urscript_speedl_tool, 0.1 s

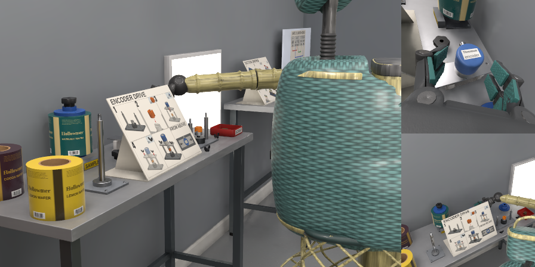R -253 397 2145, -70 55 -45, -54 0 84, 80. Camera 519, 0 21 98, 100 0 0

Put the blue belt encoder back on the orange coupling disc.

speedl(in_tool([-0.003, -0.004, 0.099, 0.00, 0.00, 0.00]), a=5)
rq_move(72)
